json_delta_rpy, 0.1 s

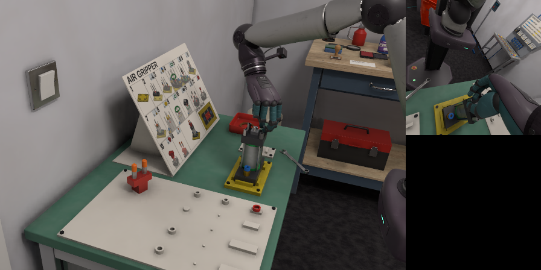R 471 -63 149, 0 0 -100, -71 71 0, 11, tips 15 34 124, 24 60 125, 6 60 125, -10 40 66, -21 39 60. Base. Camera 344 881 588, 27 -85 -46, -94 -33 6

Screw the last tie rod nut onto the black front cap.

{"arm": {"grip": 0.04, "thumb": {"thumb_x": 0.0, "thumb_y": 1.5, "thumb_z": 0.1}, "index": {"index_x": 0.1, "index_y": -2.1, "index_z": 0.1}, "middle": {"middle_x": 0.0, "middle_y": -2.7, "middle_z": 0.1}}}
